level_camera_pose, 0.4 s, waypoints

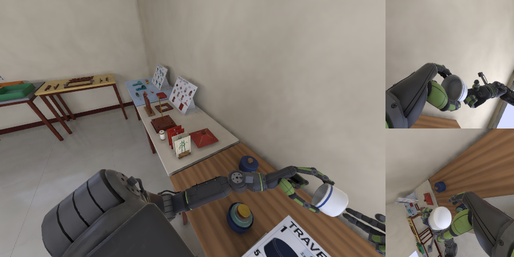R 420 364 113, -72 1 69, 35 86 36, 92, tips 15 -7 125, 24 100 126, 7 100 126, -10 40 66, -22 39 59. L 360 372 173, 72 0 -70, -61 50 -62, 70, tips 15 -4 124, 24 -88 125, 6 -89 125, -10 -42 56, -22 -42 51. Base. Camera 693, 0 61 79, 100 0 0
R605591278428501569535586536092t500500500i500500500m500500500r500500500l500500500 L590593293572500430439550438070t500500500i500500500m500500500r500500500l500500500 B500500500

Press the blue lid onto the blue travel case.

R603591280429500570535587536092 L590593293572500430439550438055t501478499i499511500m500512499r500500501
